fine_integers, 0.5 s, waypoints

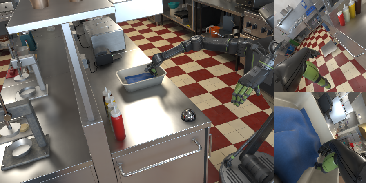R 501 -639 936, -27 -18 -95, 28 -95 10, 33, tips 15 23 124, 21 70 125, 4 71 125, -13 71 121, -27 73 109. L 423 270 1230, 0 0 -100, -100 0 0, 96, tips 15 12 123, 21 -106 124, 4 -106 125, -13 -107 122, -28 -104 102. Camera 1050 969 1836, -20 -83 -52, -94 31 -12
50093,-63946,93602,29392,4039,-4458,3254,1471,2301,12447,2101,7040,12514,383,7070,12526,-1273,7079,12134,-2750,7292,10918,42285,26961,123044,22233,-22195,-39,9600,1506,1196,12310,2110,-10564,12424,397,-10618,12530,-1255,-10691,12154,-2814,-10436,10223

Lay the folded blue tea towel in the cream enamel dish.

50126,-64204,93194,29670,3490,-4484,4050,1471,1901,12447,2101,7440,12514,383,7470,12526,-1273,7579,12134,-2750,7692,10917,42282,26956,123034,22232,-22197,-23,9600,1502,1195,12310,2112,-10563,12425,397,-10616,12531,-1257,-10692,12153,-2816,-10435,10223
